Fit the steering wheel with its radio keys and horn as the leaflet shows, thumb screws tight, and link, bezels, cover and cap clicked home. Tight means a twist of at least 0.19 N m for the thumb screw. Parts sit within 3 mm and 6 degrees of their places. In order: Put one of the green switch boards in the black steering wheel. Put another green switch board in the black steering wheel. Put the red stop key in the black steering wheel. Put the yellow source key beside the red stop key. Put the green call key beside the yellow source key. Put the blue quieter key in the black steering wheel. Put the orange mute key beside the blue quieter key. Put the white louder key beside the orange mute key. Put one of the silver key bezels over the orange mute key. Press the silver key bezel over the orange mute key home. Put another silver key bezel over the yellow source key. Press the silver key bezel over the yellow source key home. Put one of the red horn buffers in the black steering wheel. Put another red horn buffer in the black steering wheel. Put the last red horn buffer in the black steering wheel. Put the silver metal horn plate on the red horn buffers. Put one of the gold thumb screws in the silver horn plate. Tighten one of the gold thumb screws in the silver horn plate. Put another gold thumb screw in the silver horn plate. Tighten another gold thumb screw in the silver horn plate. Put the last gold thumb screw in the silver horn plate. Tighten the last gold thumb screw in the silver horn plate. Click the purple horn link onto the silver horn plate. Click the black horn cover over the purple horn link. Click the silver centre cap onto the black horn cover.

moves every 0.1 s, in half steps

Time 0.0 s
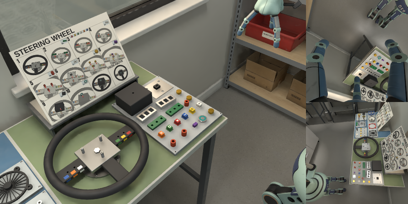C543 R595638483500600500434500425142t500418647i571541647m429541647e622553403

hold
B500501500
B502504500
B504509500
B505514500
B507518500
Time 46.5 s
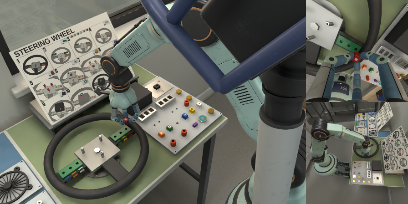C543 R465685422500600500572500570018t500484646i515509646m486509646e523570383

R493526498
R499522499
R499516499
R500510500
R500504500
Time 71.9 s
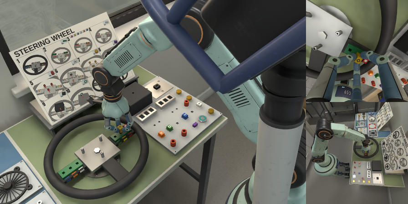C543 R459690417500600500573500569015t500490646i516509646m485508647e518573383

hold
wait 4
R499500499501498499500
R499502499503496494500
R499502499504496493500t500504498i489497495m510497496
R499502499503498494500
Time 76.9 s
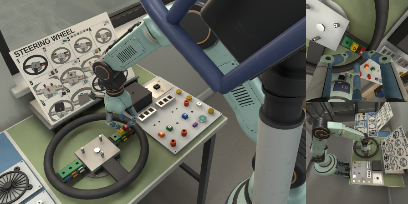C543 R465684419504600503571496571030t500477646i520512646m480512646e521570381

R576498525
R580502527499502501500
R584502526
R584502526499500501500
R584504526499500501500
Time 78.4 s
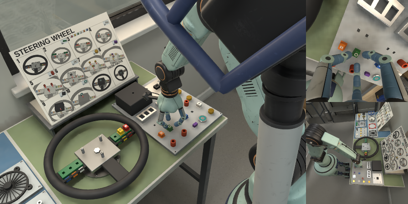C543 R506700431500600500572500569030t500477646i520512646m480512646e535567390

hold
hold
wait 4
R500504500
R500508500
R500510500
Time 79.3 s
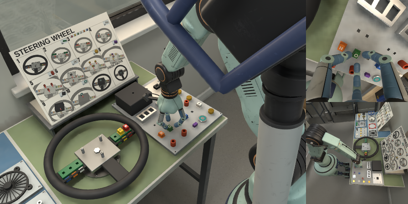C543 R505702431500600500572500569030t500477646i520512646m480512646e534567391

R500512500
R500512500
R500512500
R500512500
R500510500
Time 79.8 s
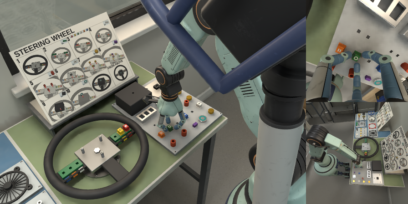C543 R506705431500600500572500569030t500477646i520512646m480512646e533569392

R500506500
R500504500
hold
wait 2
R499500499t500501499i498499499m502499499
R497500497t500504499i494496498m507496498
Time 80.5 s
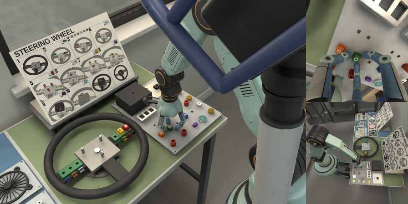C543 R505706431500600500572500569030t500477646i520512646m480511646e533570393

R497500497t500501500i499499500m502499500
R497500497t500503499i496498498m504498498
Rt500504499i495497498m505497498
hold
Rt500503499i495497498m505497498
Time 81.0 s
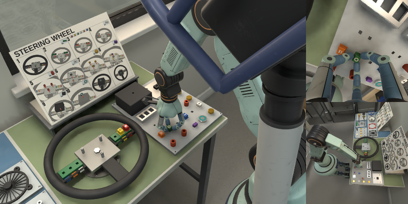C543 R505705431500600500572500569020t500483645i516509645m484509645e532569393

hold
Rm505498498
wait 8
Ri495498498
hold
hold
R500496500
R499494499
R499490499
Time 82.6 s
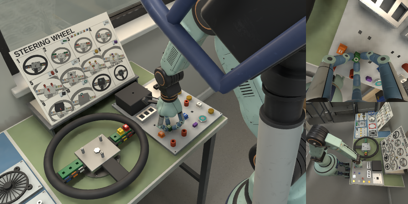C543 R505705431500600500572500569019t500483644i516509645m484508645e533569392

R500488500
R500488500
R500488500
R500488500
R501488501
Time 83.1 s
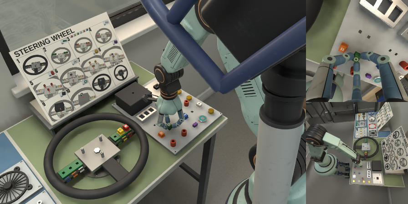C543 R505702431500600500572500569019t500483644i516509645m484508645e534567390

R500490500
R500494500
R500496500
hold
R500500500
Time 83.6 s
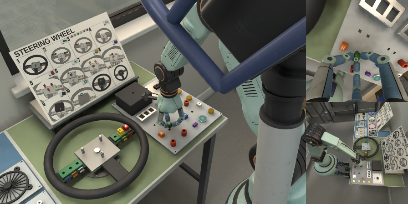C543 R505700431500600500572500569019t500483644i516509645m484508645e535567389

hold
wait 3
R499494499
R497488500
R497478500
R496468498
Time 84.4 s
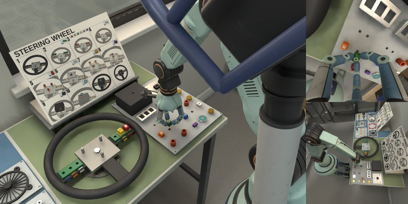C543 R504696430500600500572500569019t500483644i516509645m484508645e536565388

R493458498
R490450495
R483448494
R472448491
R451464483497500503500
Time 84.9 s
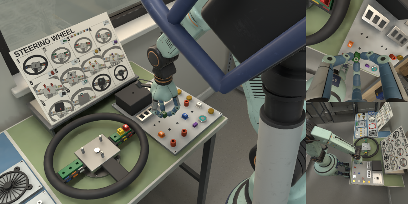C543 R499683429500600500572500569019t500483645i516508645m484508645e540561381

R432482476494502505500
R419494474494502505500
R415498470494500505500
R415500470496500507500
R415500470494500508500
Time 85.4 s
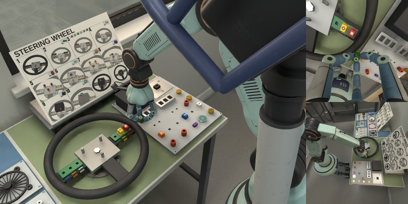C543 R479682422496600496573506569019t500483645i516508645m484508645e533563381

R416500472494502508500
R417500473496502507500
R427502475496500507500
R441508478496500507500
R461520487
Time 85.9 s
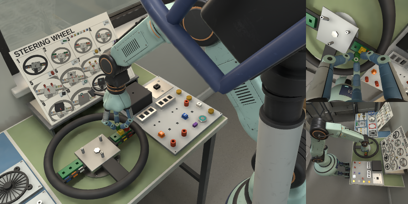C543 R459682414490599492573513568019t500483645i516508645m484508645e524569382

R478530494
R492532497
R496528498
R499518499
R500510500
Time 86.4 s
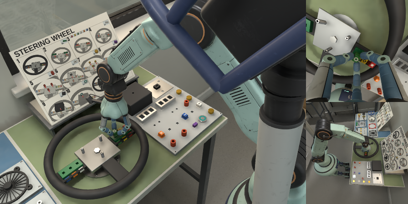C543 R456690413489599491573514567019t500483645i516508645m484508645e519572383

hold
hold
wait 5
R499502499
R497502497
R497502497500498500500
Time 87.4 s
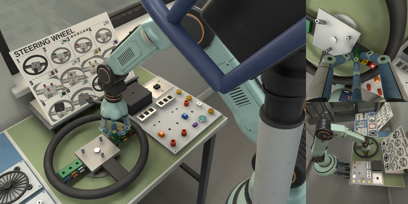C543 R455690413489599491572514568019t500483645i516508645m484508645e519573383

R499504499
R500504500
R501504501
R500504500
R501504499
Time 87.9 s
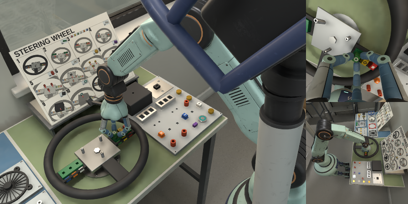C543 R455691413489599491572514568019t500483645i516508645m484508645e519573384

hold
R500500500
hold
Ri495498498
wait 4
R501502501
R501504501
R500504500
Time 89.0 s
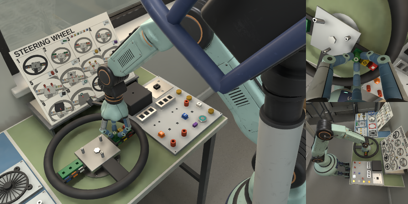C543 R456692413489599491572514568019t500483645i516508645m484508645e518573384

R500504500
hold
R500504500
hold
R500502500
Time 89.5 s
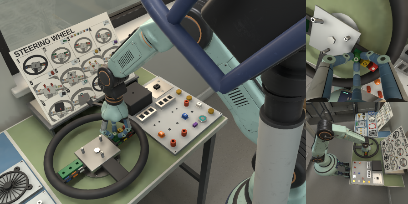C543 R455693413489599491572514568019t500483645i516508645m484508645e518574384

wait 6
Rt500501500i498499499m503499499
Rt500499500i499500500m501500500
Rt500498500i502501500m498501500
hold
hold
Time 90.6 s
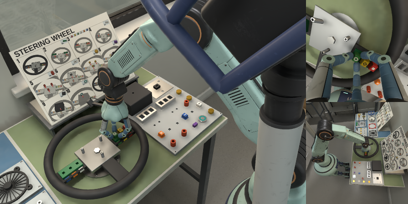C543 R456693413489599491572514568023t500481645i517509645m483509645e518574384

hold
Rt500498501i501501501m498502501
Rt500497501i502502501m497502501
Rt500496501m497502501
Rt500497501i502502501m498502501
hold
R500498500
R500496500
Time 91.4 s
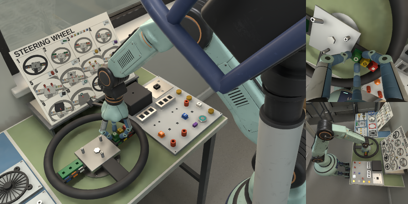C543 R456693413489599491572514568031t500476646i520512646m480512646e518574384

R500486500
R500474500
R504464502
R507460504
R522466512500492500500
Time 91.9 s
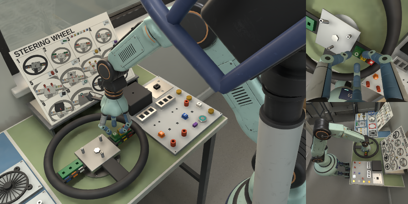C543 R456685414489599491572514568031t500476646i520512646m480512646e521570382

R542480521501478499500
R557492529503470497500
R561500533504468499500
R564502533504468499500
R567502534506468497500
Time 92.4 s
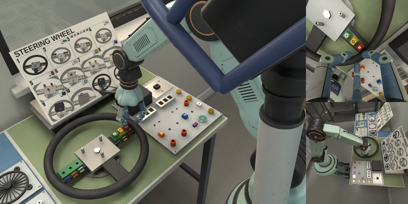C543 R471683421492599492552511584031t500476646i520512646m480512646e529567383

R567502534504468496500
R567502534504466496500
R567504534506468497500
R565504532504468499500
R564502533504468499500
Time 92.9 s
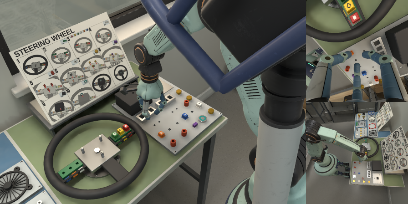C543 R489684430496600494525507597031t500476646i520512646m480512646e535564385

R565502535506468497500
R565502532504468496500
R564502531504468496500
R565502532506468497500
R567502534506468497500
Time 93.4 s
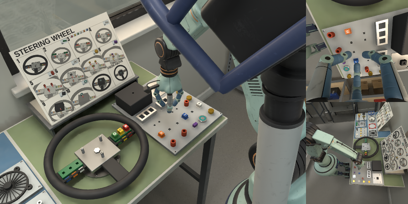C543 R505684438498600497498503600031t500476646i520512646m480512646e541562386

R563510532503472497500
R554526529503476497500
R540540523503484497500
R529550517501492499500
R519552509
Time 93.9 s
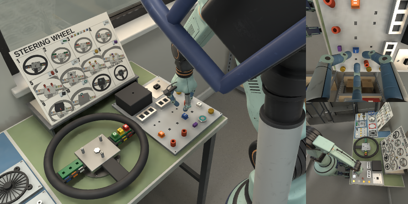C543 R520692446500600500476500597031t500476646i520512646m480512646e543565393

R514546506
R510532505
R507522502
R503512500
hold
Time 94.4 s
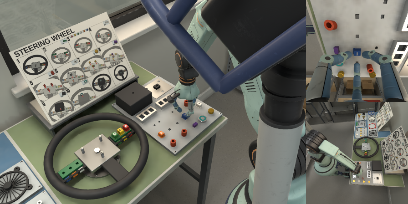C543 R522700447500600500476500597031t500476646i520512646m480512646e541569398

hold
hold
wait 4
R500504500
R500508500
R500510500
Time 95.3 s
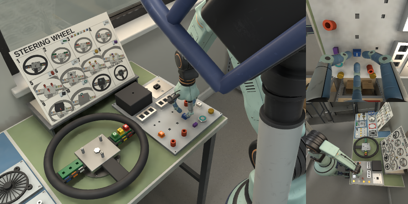C543 R522702447500600500476500597031t500476646i520512646m480512646e541569398

R500510500
R500512500
R500512500
R500510500
R500508500
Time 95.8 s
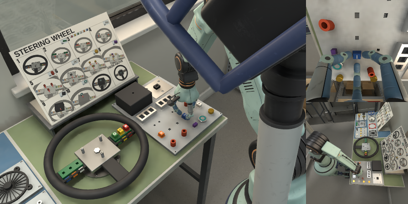C543 R522704447500600500476500597031t500476646i520512646m480512646e540571400

R500506500
R499504499
hold
R500502500
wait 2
Rt500504500i497498500m504498500
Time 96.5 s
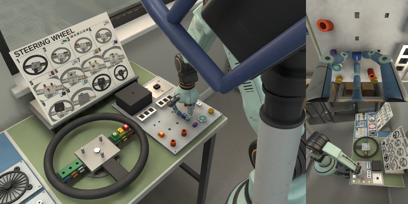C543 R522705447500600500476500597031t500476646i520512646m480512646e540571401

hold
Rt500504500i496498500m504498500
Rt500504500i496498500m504498500
Rt500504500i496498500m504498500
Rt500499500i501500500m504497500
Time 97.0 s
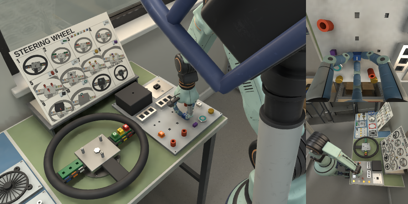C543 R522705447500600500476500597021t500481647i516510647m485509647e540571401

Rm504497500
Rm504497500
Rm504498500
Rm504498500
Rm505498500
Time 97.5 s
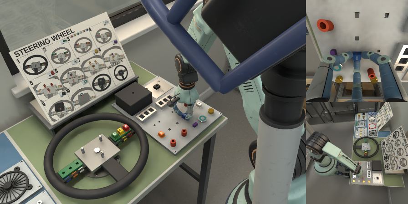C543 R522705447500600500476500597019t500479647i518510647m490506647e540571401

Rm505497500
R500498500i499499500m501499499
R500496500t500504499i495497498m505497497
R500494500m504498497
R500492500
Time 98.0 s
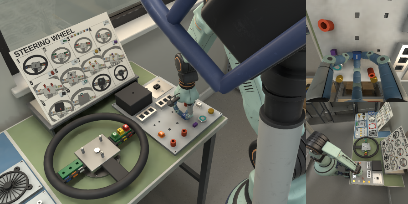C543 R522705447500600500476500597014t500481646i516510646m494504646e540571400

R500490500m503498498
R500488500t500504499i495497498m504497498
R500486500t500504498m504497497
R500488500
R500490500t500504498m505497497
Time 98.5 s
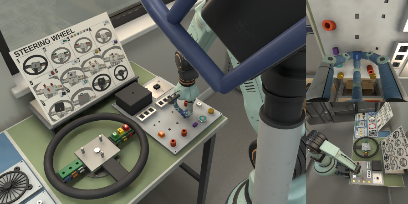C543 R522702447500600500476500597013t500481646i516509646m494503646e541569398

R500492500i495496498
hold
R500498500i494496497
Rt500505498
hold
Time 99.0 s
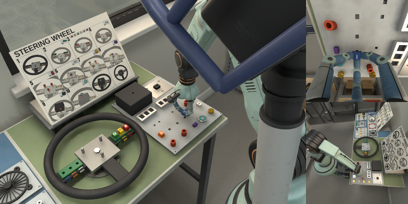C543 R522700447500600500476500597013t500481646i516509646m494503645e541569398

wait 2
Rm506497497
Ri494496497
hold
Rt500506498
Ri493495497
R497494500
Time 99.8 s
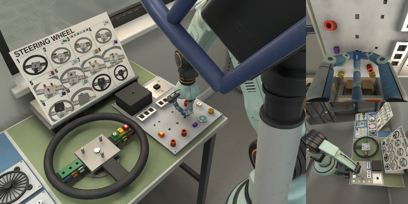C543 R522700447500600500476500597013t500482646i516509646m494503646e541569398

R497488500
R499478499
R497470497
R494460497
R493450496
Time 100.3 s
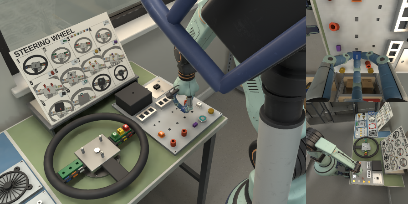C543 R521694447500600500476500597013t500482646i516509646m494503646e543566394

R490440493
R485440487
R467452476
R446472466499500501500
R434488458497500503500
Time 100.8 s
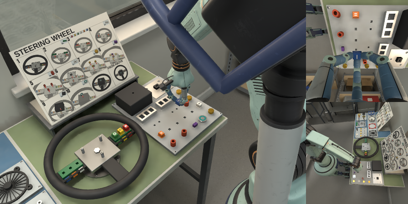C543 R514681441500600500476500597013t500482646i516509646m494503646e544560384

R428496455497500503500
R425500452497500503500
R427500451497498503500
R427500451496498504500
R424500451
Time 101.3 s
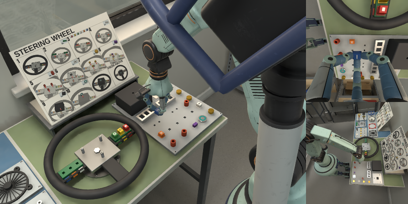C543 R496680430498600498475501597013t500482646i516509646m494503646e539561380

R427500451498500504500
R424500448498500504500
R427498451496500504500
R422498452496500504500
R425500452
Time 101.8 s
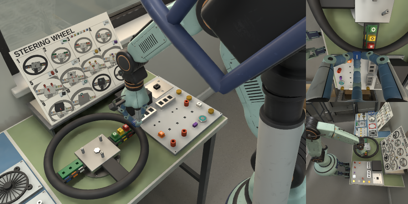C543 R473680415496600496475503597013t500482646i516509646m494503646e532563378

R425502449497500503500
R424502448496500504500
R423500449
R427500451498498504500
R428500452497498506500
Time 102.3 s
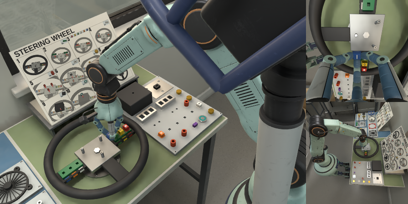C543 R453680401494600494475504597013t500482646i516509646m495503646e522567376

R427500451
R424500451497500503500
R424500451497500503500
R427502451497500506500
R428502452
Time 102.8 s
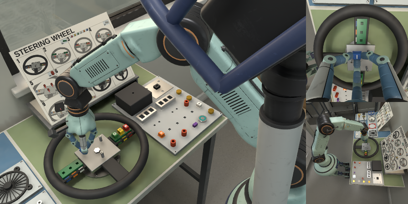C543 R433680388491599491474506596012t500482646i516509646m495503646e511574372

R429502454497500503500
R439508461497500503500
R454518469
R472528482t500506497m505498497
R486534491
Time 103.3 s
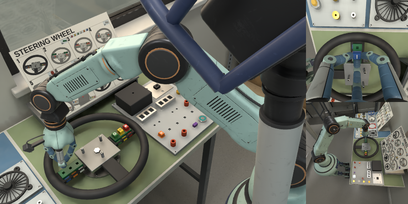C543 R419684378490599490474507596012t500482646i515509646m495503646e501583370

R496534496
R499526499
R500520500
R500510500500500503500
hold
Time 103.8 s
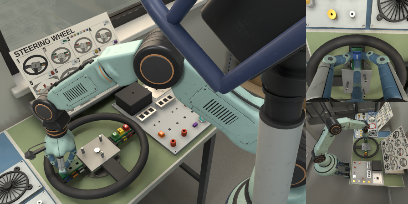C543 R418690378489599490474507596012t500482646i516509646m495504645e499585370

hold
hold
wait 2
Ri493494496m504497498
hold
hold
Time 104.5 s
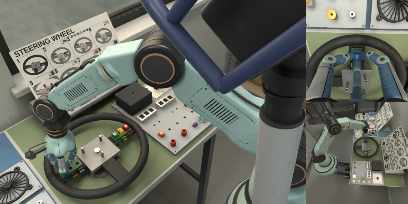C543 R418690378489599490474507596012t500482646i515509646m494503646e499585370

R499502499500502500500
R499504499500504500500
R499504499
R499504499
R500506500
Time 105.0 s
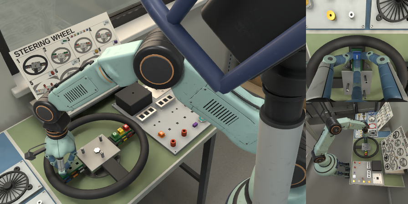C543 R418691377488599490476507597012t500482646i515509646m494503646e499585370

R500506500
R500506500
R500504500
R500506500
R500506500
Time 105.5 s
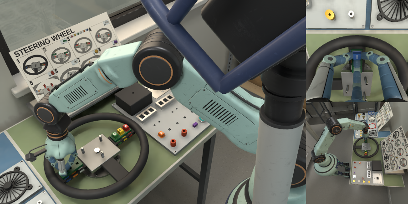C543 R418692377488599490476507597012t500482646i515509646m494503646e498586370

hold
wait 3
Rm505498498
hold
hold
Rt500503499i496497498m502499499
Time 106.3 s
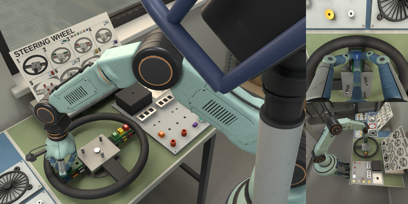C543 R417693377488599490476507597012t500482646i515509646m495503646e498586370

Rt500499500i499500500m500500499
Rt500498500i502501500m498501500
Rt500496500i504502500m496502500
Rt500494500i506503500m489507500
Rt500494500m487507500
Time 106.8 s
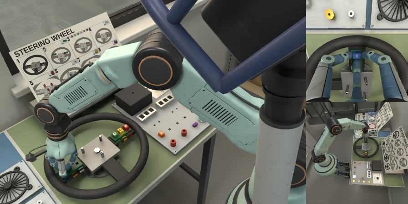C543 R417693377488599490476507597019t500479646i518511646m492505646e498586370

Rt500499500i501500500
Rm494503501
R500498500i499499500
R500496500
R500494500
